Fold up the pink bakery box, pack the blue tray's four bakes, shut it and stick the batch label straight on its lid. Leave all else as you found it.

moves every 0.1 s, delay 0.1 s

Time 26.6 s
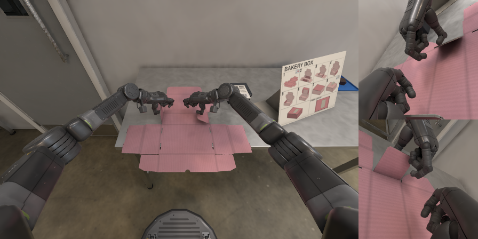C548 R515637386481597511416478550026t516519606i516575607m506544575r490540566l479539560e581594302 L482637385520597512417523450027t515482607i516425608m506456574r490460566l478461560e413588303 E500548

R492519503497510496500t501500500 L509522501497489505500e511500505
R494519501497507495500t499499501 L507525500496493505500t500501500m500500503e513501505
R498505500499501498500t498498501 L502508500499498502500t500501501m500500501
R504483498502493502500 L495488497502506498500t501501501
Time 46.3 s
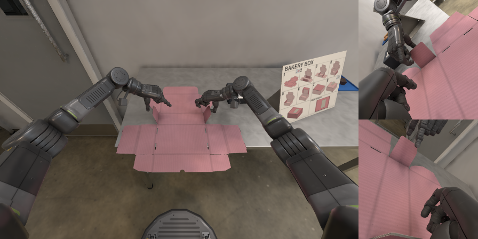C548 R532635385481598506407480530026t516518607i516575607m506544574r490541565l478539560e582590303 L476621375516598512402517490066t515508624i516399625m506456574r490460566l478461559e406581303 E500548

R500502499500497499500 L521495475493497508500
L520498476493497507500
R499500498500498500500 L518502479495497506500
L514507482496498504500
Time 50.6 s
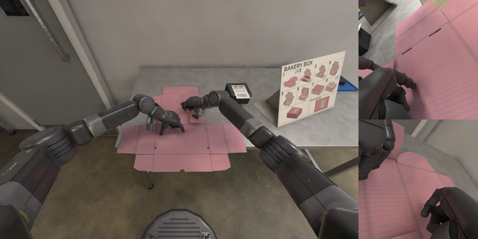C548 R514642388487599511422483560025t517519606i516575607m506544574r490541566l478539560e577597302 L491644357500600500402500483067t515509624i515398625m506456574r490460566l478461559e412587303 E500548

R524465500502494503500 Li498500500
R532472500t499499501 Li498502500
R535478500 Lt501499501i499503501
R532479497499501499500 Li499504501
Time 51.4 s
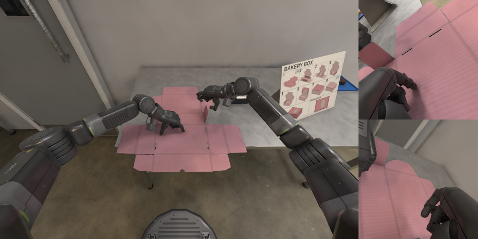C548 R533624381485598513424480562026t516518607i516575607m506544574r490541566l478539560e594592296 L491644357500600500402500483067t515510624i515399625m506456574r490460566l478461559e411587303 E500548

R503498436504518504500 Li499508502
R495503435505518504500 Lt501496501i499509502
R488506437505518504500 Li499510502
R481509441505518504500 Li499511502
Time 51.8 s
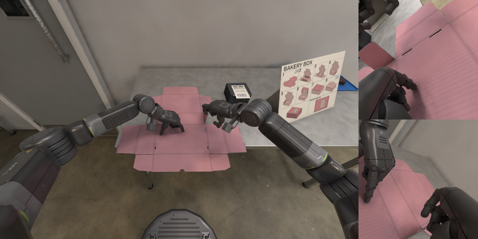C548 R533623357485596523441472576026t516518607i516575607m506544574r490541566l478539560e609598277 L491644357500600501402500483066t515509624i515400625m506456574r490460566l478461559e411587304 E500548

R477510445505517504500 Li499511502
R475512447505517503500 Li500512502
R475513450505516503500
R476515454505515503500 Lt500496501
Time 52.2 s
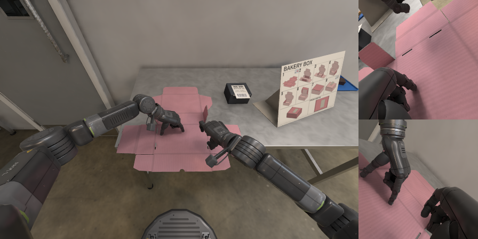C548 R524627333487593535464463586026t516518607i516575607m506544574r490541566l478539560e602615254 L491644357500600501402500483065t515509624i515401626m506456574r490460566l478461559e411587304 E500548

R477518459505514502500e464530450 L496511499
R479521466505512501500
R480523472505510501500
R482525477505509501500
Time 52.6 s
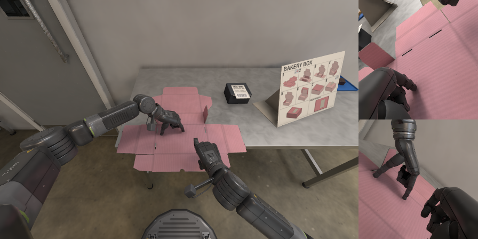C548 R517634320490590542479457587026t516518607i516575607m506544574r490541566l478539560e592624240 L491644357500600501402500482064t515508624i514401625m506456574r490460566l478461559e411587304 E500548

R482525479504508501500
R487518485503506500500 Li501511502
R494508494
hold
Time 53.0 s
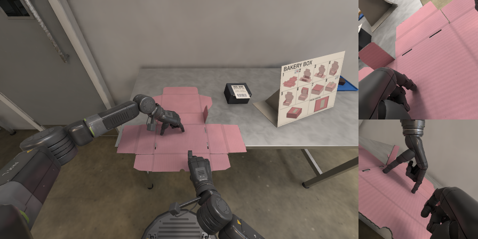C548 R511642312493588548488452587026t516518607i516575607m506544574r490541566l478539560e581627224 L492644358500600501402500482064t515508624i514401625m506456574r490460566l478461559e412587304 E500548

Lt501497500
R500500502
Li501512502
Lt501497501
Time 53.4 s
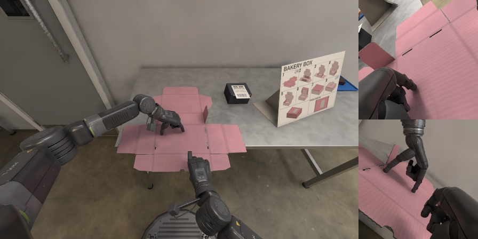C548 R511642312493588548488452587026t516518607i516575607m506544574r490541566l478539560e581627224 L491644358500600501402500482064t515507624i515401625m506456574r490460566l478461559e411587304 E500548

R500501503 Lt501496501
R500501504 Lt501497500
Lt501497500
hold
hold
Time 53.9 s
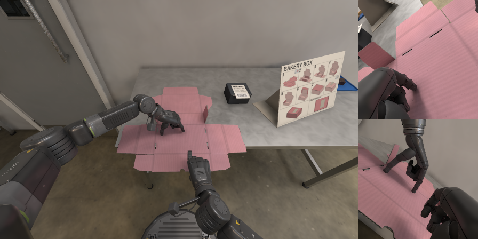C548 R511642313493588548487452587026t516518607i516575607m506544574r490541566l478539560e581627224 L491644358500600501402500482063t515507623i515401625m506456574r490460566l478461559e411587304 E500548

hold
Li502512503
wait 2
R500506502 L496512499498500505500i501511502
R500512502 L496513499i501510502
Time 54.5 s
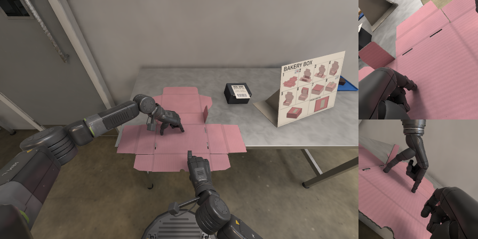C548 R511642313493588548487452587026t516518607i516575607m506544574r490541566l478539560e581627224 L491644358500600501402500482063t516507624i515401626m506456574r490460566l478461559e412587304 E500548

R500516502 L495515498498500506500
R501516502e504499501 L495516498i501509502
R501516503e504500501 L495518498497500507500
R501515505 L495519499
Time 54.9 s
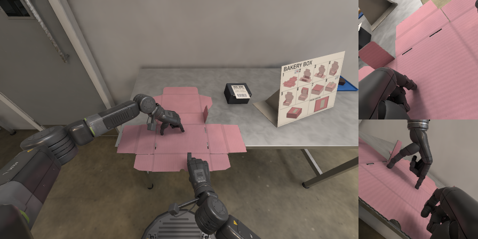C548 R511648314493588548487452587026t516518607i516575607m506544574r490541566l478539560e582627225 L491644358499600501402499482062t516505624i515400626m506456574r490460566l478461559e412587305 E500548

R500508513
R500500521 Li501510502
R500489524499500500500 Li500509502
R500480520497500500500 Lt499500500
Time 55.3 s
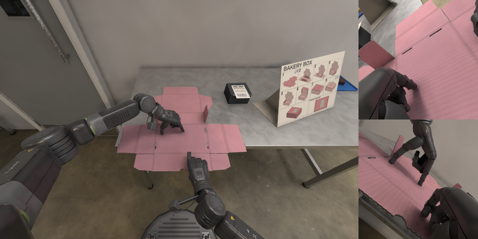C548 R511650319493588548488452587026t516518607i516575607m506544574r490541566l478539560e581628229 L491644358499600500402499482062t516505624i516400625m506456574r490460566l478461559e412587305 E500548

R500470519496500500500
R500464520495500499500e493503533
R500464528494500499500t500502499 L496519498498499507500
R500470534493500499500t500503498
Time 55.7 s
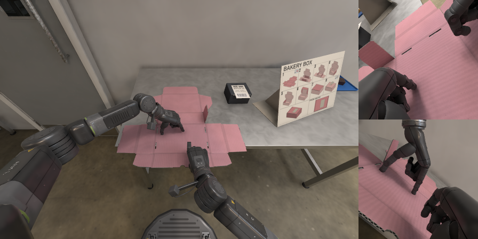C548 R511639326494590543487457589029t517516608i516575607m506544574r490541566l478539560e578629241 L491644359499600500402499482062t516505624i515399625m506456574r490460566l478461559e412587305 E500548

R502480540493500499500t499504498
R505489543493500499500t499504498
R509498541493500499500t499504498
R512505535493500499500
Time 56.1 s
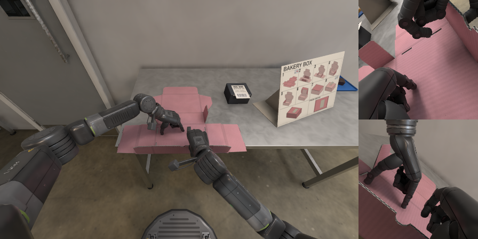C548 R512633339495594534486465593027t517517607i516575607m506544574r490541566l478539560e574628257 L491644358499600500402499481062t515505624i515399625m506456574r490460566l478461559e412587305 E500548

R512509527495500499500t499503498
R510509519497500499500
R501500500501500500500e504500499
R493490482504500501500t497497501i500503500
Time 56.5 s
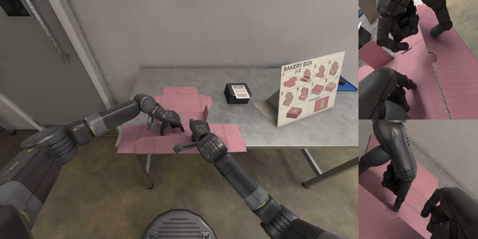C548 R515635347496596529486471595024t518520605i516575607m506544574r490541566l478539560e575627261 L491644358499600500402499481062t516505624i515399625m506456574r490460566l478461559e412587305 E500548

R491485472505498501500t496490510i499509509
R494485472503495501500t496483517i499514517
R502486478500491500500t495480516i499515515
R509486483498487499500t496480508i500513508 Li500509501
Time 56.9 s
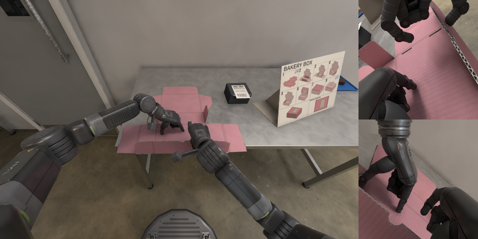C548 R513629337494594534482466592044t513507619i515588621m506544574r490541566l478539560e578627256 L491644358499600500402499481062t515505624i515399625m506456574r490460566l478461559e412587305 E500548

R520486486496484498500t499487502i500510502
R529488486495481498500t503495501 Li500509502
R538490486494477497500t504500501
R545492486494475497500 Li501511503
